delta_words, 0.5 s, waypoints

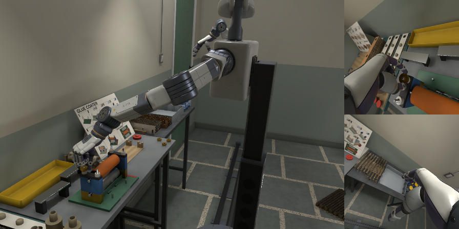R 209 186 1913, 0 100 0, -91 0 40, 96, tips 15 -12 123, 21 106 124, 4 106 125, -13 107 122, -28 104 102. L -325 542 994, 0 100 0, 89 0 45, 8, tips 8 -31 125, 27 -63 126, 7 -45 70, -10 -41 62, -21 -40 56. Base. Camera 701, 1 30 95, 100 -4 0

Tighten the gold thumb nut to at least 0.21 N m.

R right 0 L down 1 tipaway 0 open 4t492503498i501495500m500500499r500500500l501500499 B500500500
